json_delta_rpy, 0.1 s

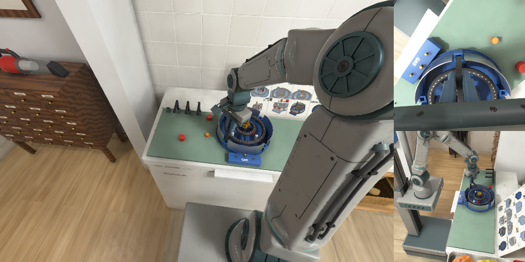R 441 83 140, 1 0 -100, 71 70 1, 10. Base. Camera -1 160 661, 62 8 -78, 13 -99 0

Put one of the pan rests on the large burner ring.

{"arm": {"position": {"x": 0.1, "y": 0.1, "z": -1.7}, "grip": 0.00}}
